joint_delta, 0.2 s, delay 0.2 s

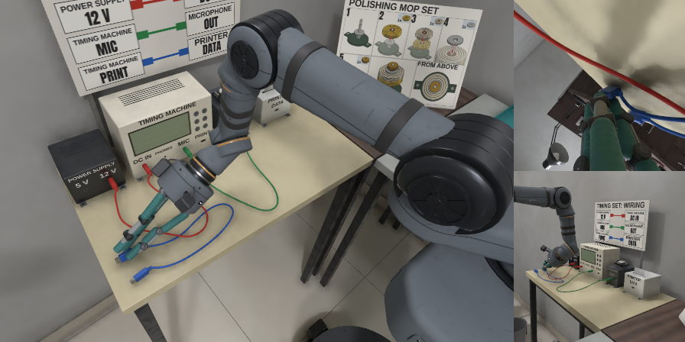R joints -37 27 79 93 -69 -70 119, 519 413 30, -6 87 -50, 3 -49 -87, 18. Torso joints 841. Camera 138 429 633, 50 -44 -75, -59 -80 7

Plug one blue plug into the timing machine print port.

R504496501493496501508499
